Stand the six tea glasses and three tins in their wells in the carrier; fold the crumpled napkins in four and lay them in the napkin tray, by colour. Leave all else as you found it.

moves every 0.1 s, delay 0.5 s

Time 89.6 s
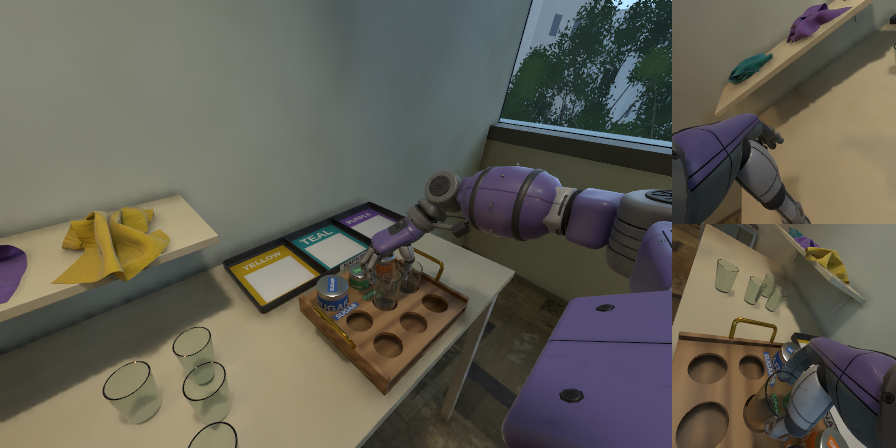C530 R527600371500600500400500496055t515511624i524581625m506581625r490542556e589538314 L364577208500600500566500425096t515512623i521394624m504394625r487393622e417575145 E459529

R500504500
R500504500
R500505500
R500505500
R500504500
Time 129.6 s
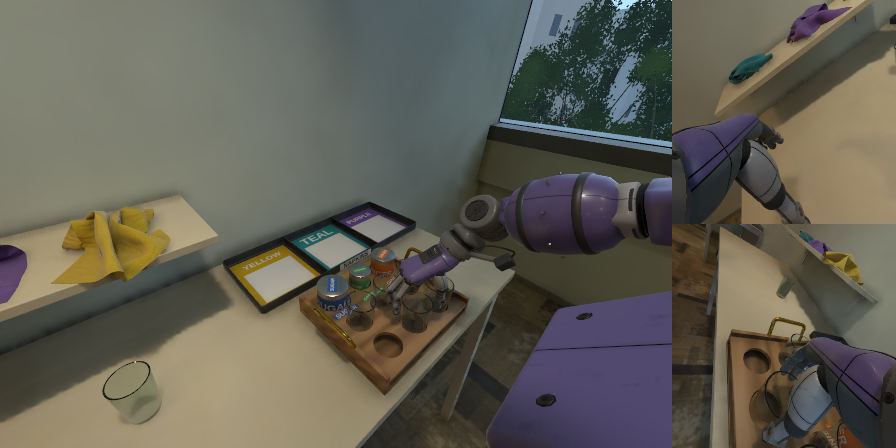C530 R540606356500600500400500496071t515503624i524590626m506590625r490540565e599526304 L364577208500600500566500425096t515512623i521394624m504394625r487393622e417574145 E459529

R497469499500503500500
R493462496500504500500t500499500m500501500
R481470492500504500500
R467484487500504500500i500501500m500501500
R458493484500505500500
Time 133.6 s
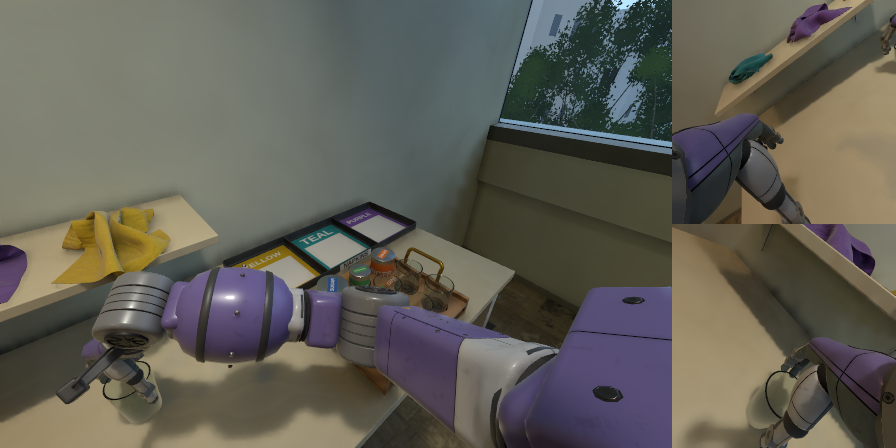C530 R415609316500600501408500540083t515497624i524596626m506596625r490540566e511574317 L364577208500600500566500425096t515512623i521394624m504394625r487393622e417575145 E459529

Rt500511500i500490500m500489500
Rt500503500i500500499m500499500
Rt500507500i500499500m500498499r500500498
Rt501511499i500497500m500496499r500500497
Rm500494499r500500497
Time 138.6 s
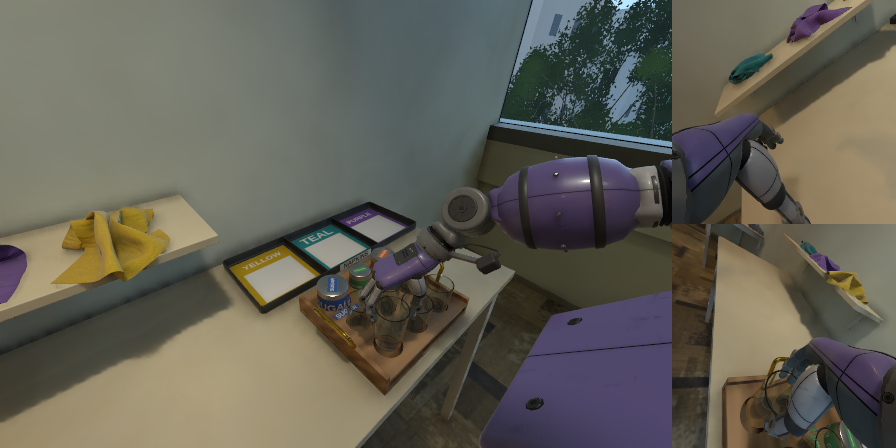C530 R524596342500600501400500496055t516512624i524582625m506582625r490543556e599520302 L364577208500600500566500425096t515512623i521394624m504394625r487393622e417574145 E459529

R500505500
R500505501
R500504500
R500504500
R500505500
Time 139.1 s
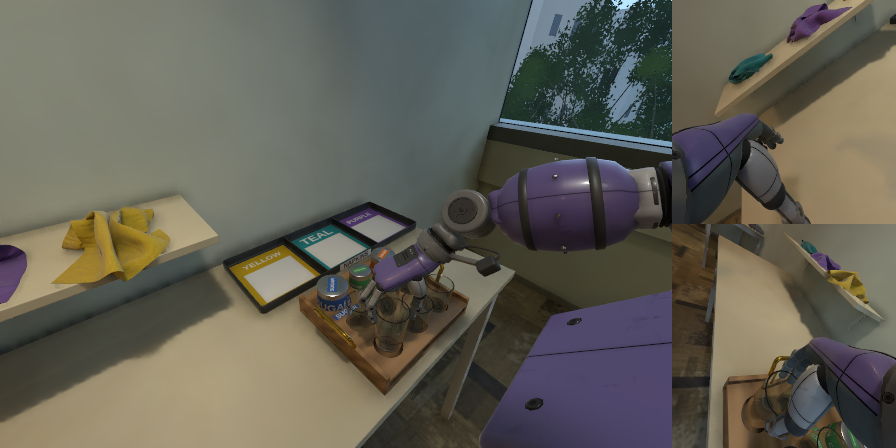C530 R524597342500600501400500496055t515512624i524582625m506582625r490543556e599520302 L364577208500600500566500425096t515512623i521394624m504394625r487393622e417574145 E459529

R500505500
R500505500
R500505500
R500504500
R500504499
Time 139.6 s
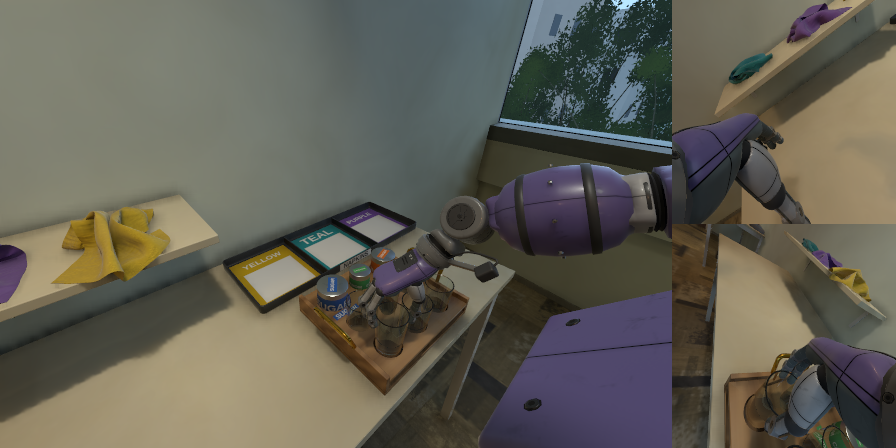C530 R524600342500600501400500496055t515512624i524582625m506582625r490543556e599521302 L364577208500600500566500425096t515512623i521394624m504394625r487393622e417574145 E459529

R500505499
R500505500
R500505500
R500505500
R500505500
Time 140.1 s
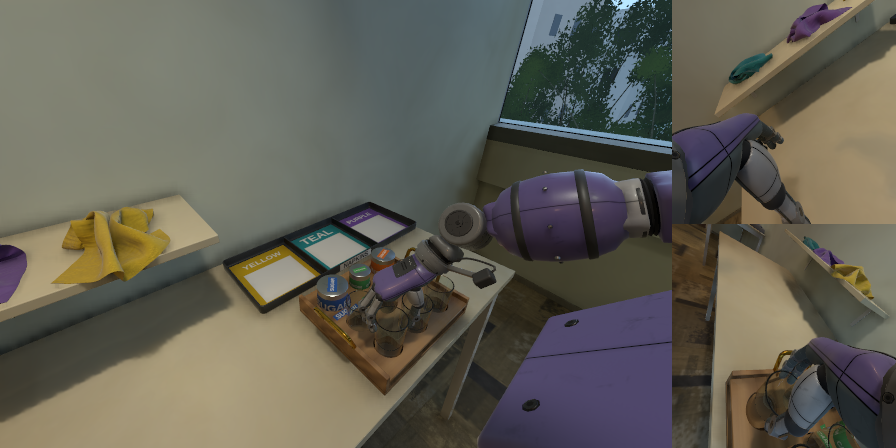C530 R524603342500600501400500496055t515512624i524582625m506582625r490543556e599522303 L364577208500600500566500425096t515512623i521394624m504394625r487393622e417574145 E459529

R500504500
R500504500
R500500500
R500499500
hold
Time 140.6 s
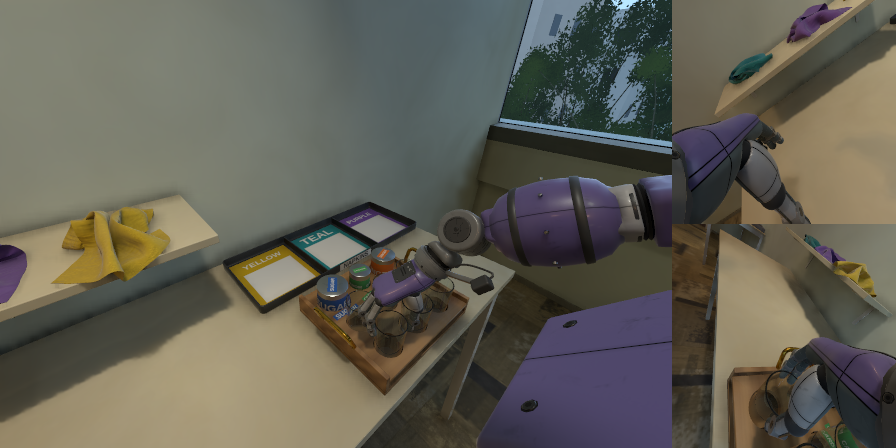C530 R524606342500600501400500496055t515512624i524582625m506582625r490543556e598524304 L364577208500600500566500425096t515512623i521394624m504394625r487393622e417574145 E459529

hold
hold
hold
Rt500508500i499497500m500496500
Rt500502500i500499500m500499500
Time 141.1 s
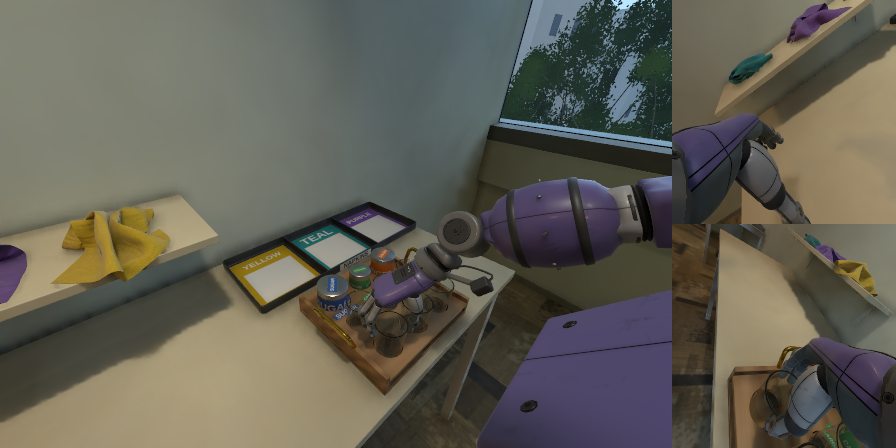C530 R524606342500600501400500496055t515512624i524582625m506582625r490543556e598524304 L364577208500600500566500425096t515512623i521394624m504394625r487393622e417574145 E459529

Rt500499500i500501500m500501500
Rt500499500i500502500m500501500
Rt500498500i500502500m500502500
Rt500498500i500503500m500503500
Rt500494500i500506500m500506500r500499502
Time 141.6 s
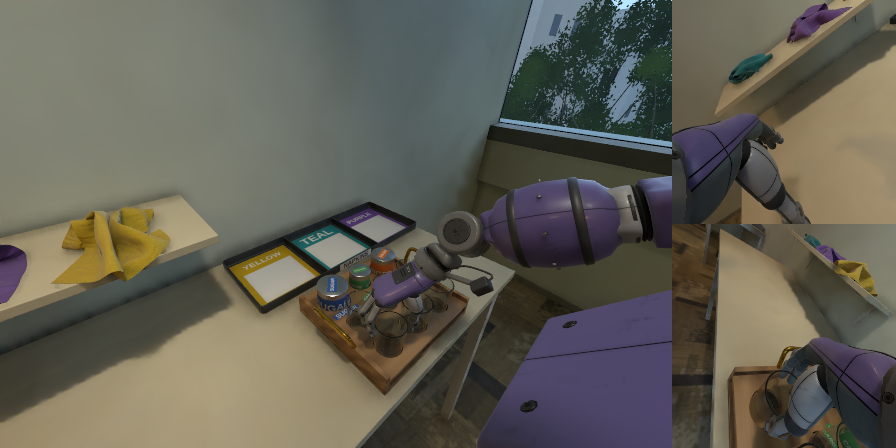C530 R524606342500600501400500496056t515511625i524582625m506582626r490543556e598524304 L364577208500600500566500425096t515512623i521394624m504394625r487393622e417574145 E459529

Rr500498506
Rr500497507
Rr500498506
Rr500499504
hold
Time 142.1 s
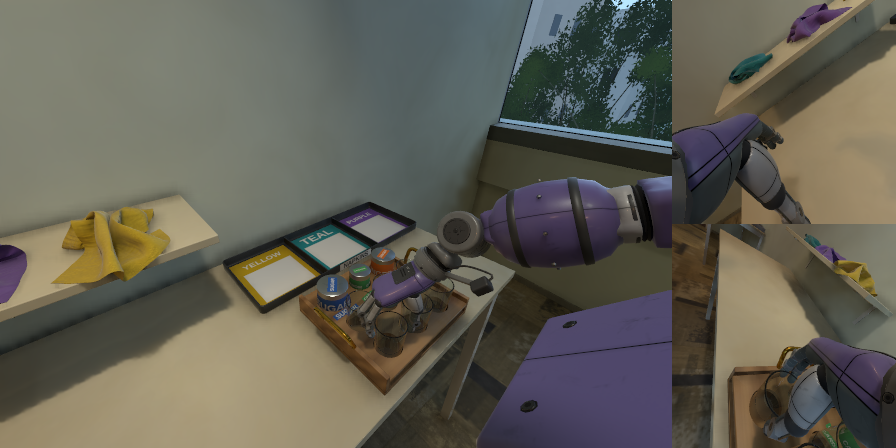C530 R524606342500600501400500496062t515508625i524586625m506585626r490543556e598524304 L364577208500600500566500425096t515512623i521394624m504394625r487393622e417574145 E459529

hold
Rr500500501 E505502
E524510
E554522
E587535
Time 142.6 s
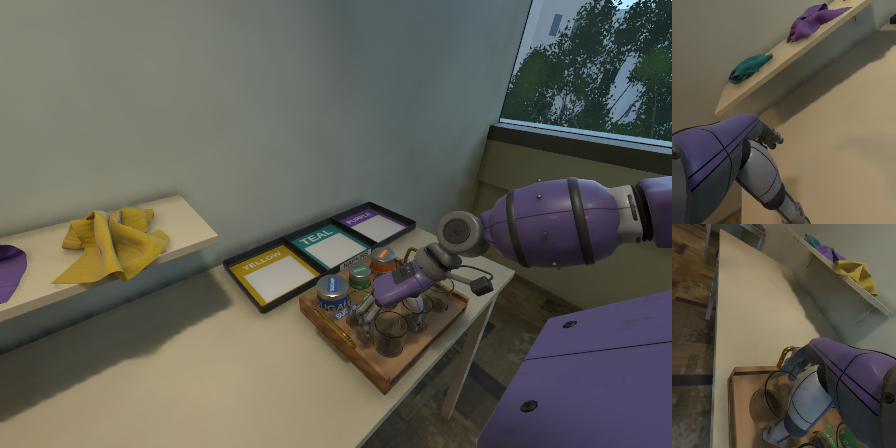C530 R524606342500600501400500496071t515503625i524590625m506589626r490540565e598524304 L364577208500600500566500425096t515512623i521394624m504394625r487393622e417574145 E459529

E612544
E618546
E606541
E578530
hold
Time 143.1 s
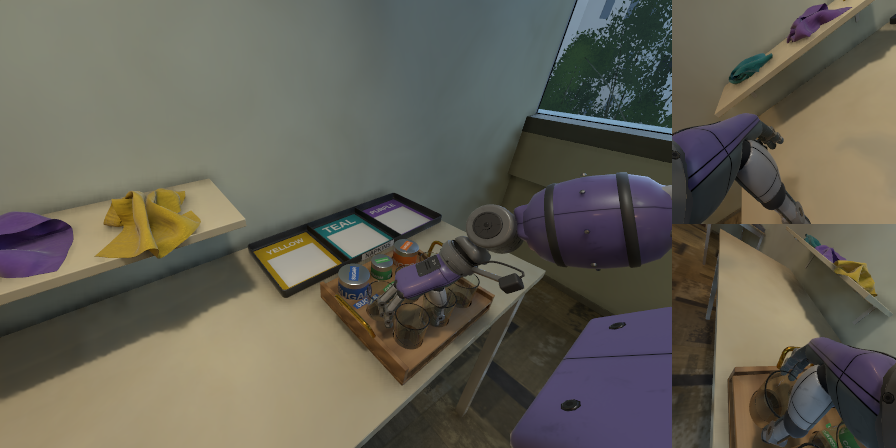C533 R539605338500600501400500509071t515503625i524590625m506589626r490540566e607522291 L363576226500600500555500417096t515512623i521394624m504394625r487393622e407573157 E466533

hold
hold
hold
hold
hold
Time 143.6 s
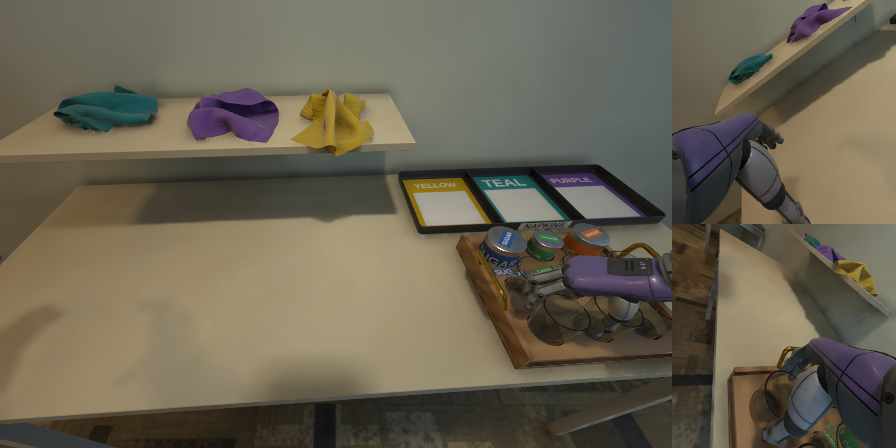C545 R591600301500600500421500561071t515503625i524590625m506589626r490540566e624518224 L383572302500600500502500400096t515512623i521394624m504394625r487393622e383569219 E499545

hold
hold
Li501500500r500507501
Li502500500m501500500r500533498
Lm502500500r502561474
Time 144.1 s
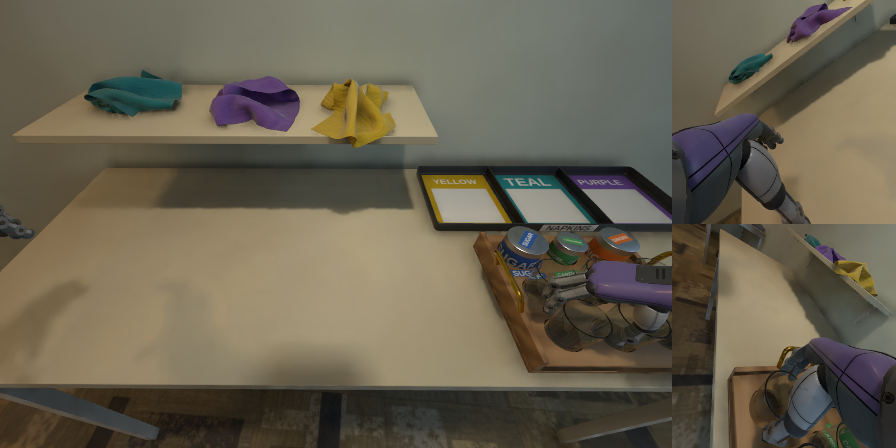C546 R593600299500600500422500563071t515503625i524590625m506589626r490540566e623518222 L384571304500600500500500400096t515512623i521394624m504394625r487393622e383569222 E500546

Li502500500r502553453
Lr504527451
Lr501507474
Lr500502493
Lr500500496
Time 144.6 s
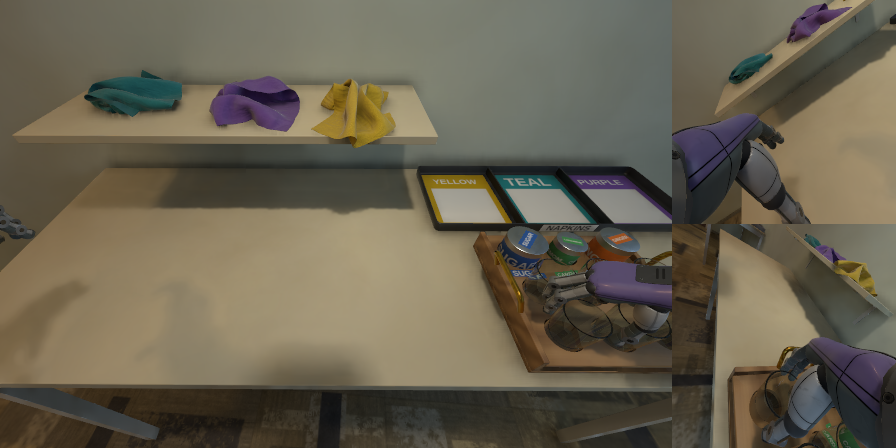C546 R593600299500600500422500563071t515503625i524590625m506589626r490540566e623518222 L384571304500600500500500400096t515512623i523395624m505394625r486432617e383569222 E500546

R500496500500499500500 L504498502500502500500t500498500i500501500m500501500
R500487500500498500500 L512494507500505500500
R500477500500497500500 L520490513500509500500t500496501i500503501m500504500
R499468500500497500500 L528486517500513500500
R496462503500496500500t500501500i500499500m500499500 L533483519500515500500t500495501i500505501m500504500
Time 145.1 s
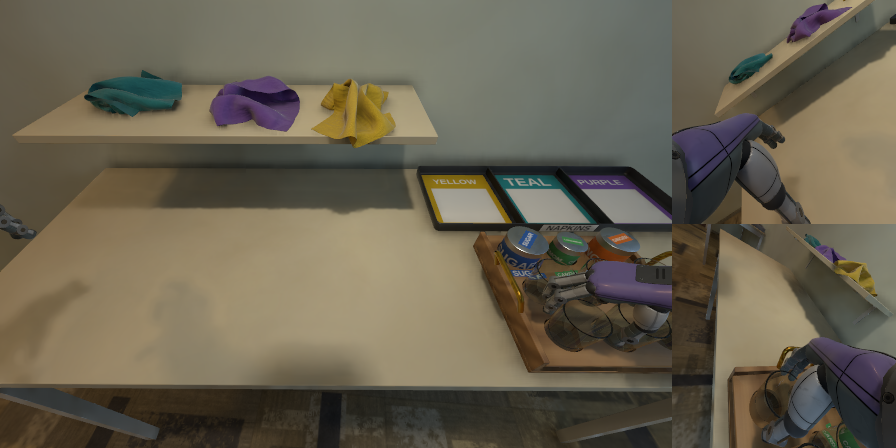C546 R593600299500600500422500563071t515503625i524590625m506589626r490540566e623518222 L384571304500600500500500400096t515512623i524395624m506394625r490461569e383569222 E500546

R491462508499495500500t500506500i500497500m500497499r500501499 L536482520500516500500t500495501i500503500m500501500
R487468512499495501500t500503500m500498500r500501500 L533484519501514499500t500488502i500505501m500504501r500500498
R486477512500496501500t500504500i500497500m500498500 L526487516501511499500t500497500i500503500m500504500r500500499
R487485511500497500500t500499500i500499500r500500501 L520490512501509499500i500503500m500505500
R487488510500498500500t500499500 L518490510500508499500t500502500i500499500m500501500r500500501
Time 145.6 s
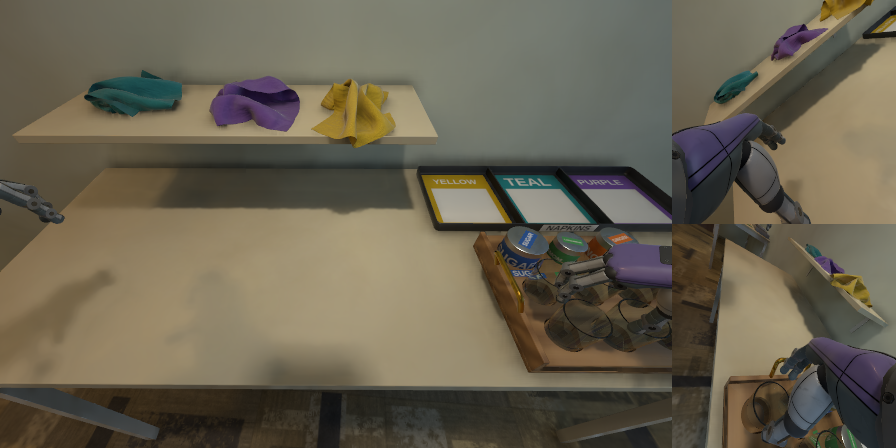C546 R592586299501600501419500558071t515504625i524590625m506589626r490540566e623514219 L397565311499600500481500402094t515507624i524399626m506398625r490460566e378559229 E500546

R488488510500498500500t499500500i500499500 L517491510500508499500t500502500i500499500
R486486512500497500500t500505500i500497500m500498500r500500499 L518490512501508499500t500497500i500503500m500504500e504502522
R485486513500497500500t500502500i500499500m500499500r500499500 L521489514501509499500t500498499i500503499e511523535
R485486513500497500500t500503500i500498500m500497500r500500499 L522489514500509500500t500498499i500503499e514521538
R482482515500497500500t500499500i500499500m500499500r500500501 L527487515500511500500t500497500i500504500m501505500
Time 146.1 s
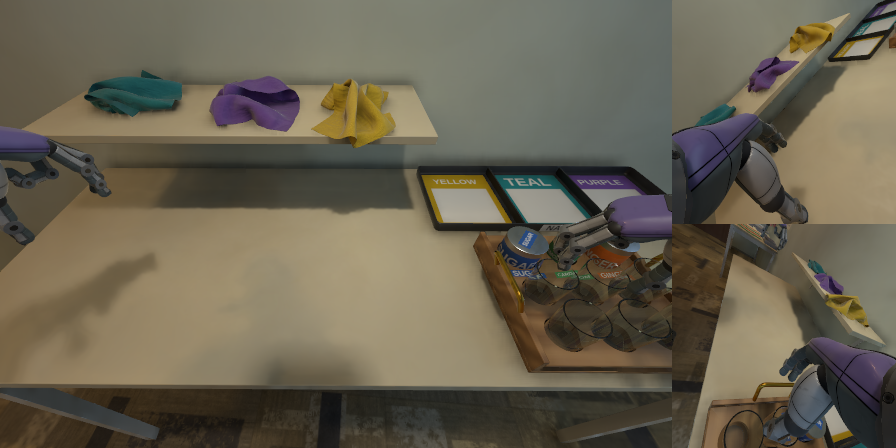C546 R585574305500600500415500553064t515507625i524586625m506587625r490541566e624519224 L410559319499600499461499408083t515502625i524404626m506403626r490460566e373540236 E500546

R477477519500496501500t500502500m500499500r500501500 L535486517500515500500t500495501m500503500
R474476522500495501500t500499500m500499500r500500501 L539486518500516500500t500486501i500507501m500507500r500500498
R473476523500495500500t500501500i500499500 L540486518501516500500t500498500i500503500m500503500r501500500
R472476523501495500500t500505500i500496500m500497500r500500499 L541486517501516500500t500500499i500503500m500505500
R471477524501495500500t500502500i500497500m500497500r500500499 L542488515500516500500t500501499i500503500m500505500r500500501
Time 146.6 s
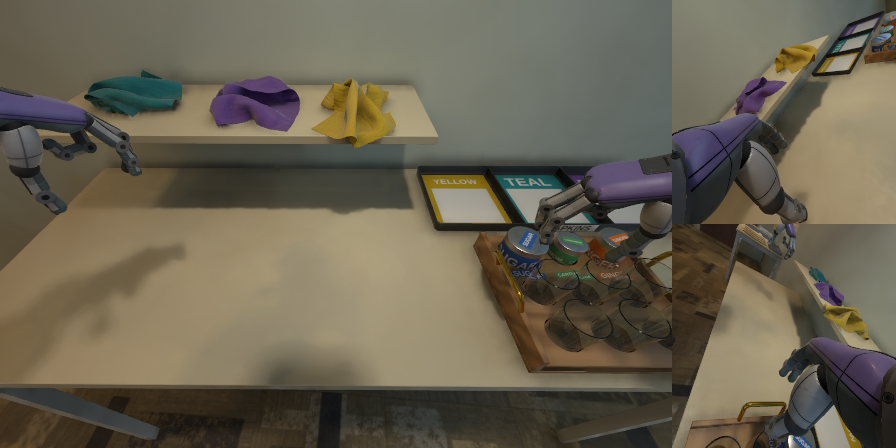C546 R576566312501600500412501548059t515510625i524584625m506584625r490540566e623531236 L422552326500600500445500416076t515499624i524408625m506408626r490460566e379546254 E500546

R470480524500495500500t500504500i500495500m500495500 L542490513500516500500i500504500m500505500
R469481524500495500500i500498500m500498500 L543491512500516499500t500495500i500504500m500505500
R470482523500495500500t500499500r500500501 L542492512501516499500t500495500i500504500m500505500
R471482523501495500500t500504500i500496500m500496500e474488533 L543492512501516500500t500495500i500504500m500505500
R475485521501496500500t500503500i500498500m500498500r500499500 L539493510500514500500t500496500i500504500m500505500
